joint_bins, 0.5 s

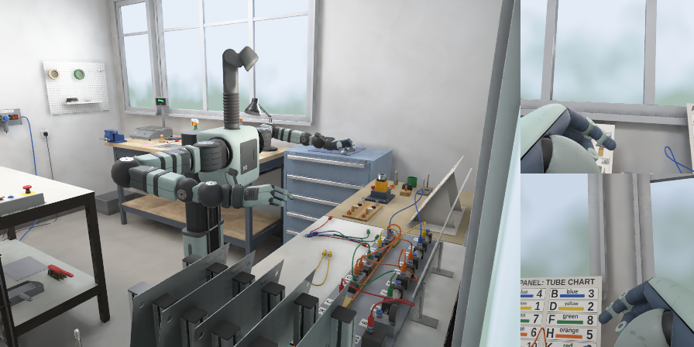R joints 90 114 83 121 -2 -13 -43, 447 -386 318, 56 72 -41, 81 -37 46, 17, tips 12 19 104, 13 60 105, 6 36 62, -8 34 55. L joints 88 113 84 122 -3 -12 -42, 448 381 316, 55 -72 -41, -81 -37 -45, 16, tips 13 -19 104, 13 -60 106, 5 -36 62, -8 -34 55. Torso joints 789. Base. Camera 800 -1256 632, -43 87 -25, 90 44 -1

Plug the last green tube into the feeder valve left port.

128 127 127 126 127 127 128 53 128 128 128 128 128 128 128 128 128 128 128 128 128 127 129 129 129 130 128 52 128 128 128 128 128 128 128 128 128 128 128 128 128 128 160 155
